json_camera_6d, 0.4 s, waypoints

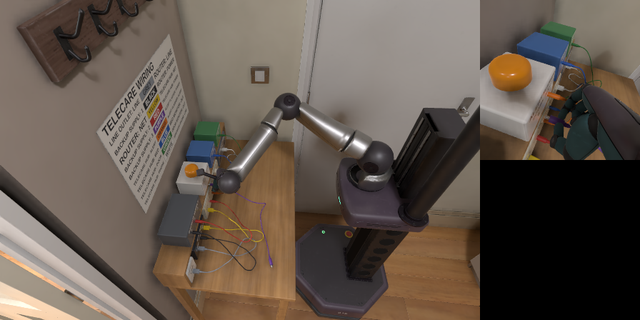R -107 109 1130, -36 58 73, 16 -73 66, 0, tips 18 35 106, 19 56 108, 6 45 62, -11 43 55, -22 42 51. Base. Camera 1845, -6 -68 -73
{"arm": {"position": [-0.107, 0.109, 1.130], "rotation": [-0.918, -0.357, -0.171, 0.160, -0.730, 0.664], "gripper": 0.000, "thumb": [0.018, 0.035, 0.106], "index": [0.019, 0.056, 0.108], "middle": [0.006, 0.045, 0.062], "ring": [-0.011, 0.043, 0.055], "little": [-0.022, 0.042, 0.051]}, "base": [0.000, 0.000, 0.000]}

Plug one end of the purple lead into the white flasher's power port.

{"arm": {"position": [-0.110, 0.109, 1.130], "rotation": [-0.919, -0.354, -0.175, 0.155, -0.731, 0.665], "gripper": 0.000, "thumb": [0.019, 0.041, 0.103], "index": [0.019, 0.050, 0.105], "middle": [0.006, 0.045, 0.063], "ring": [-0.010, 0.043, 0.056], "little": [-0.021, 0.042, 0.051]}, "base": [0.000, 0.000, 0.000]}
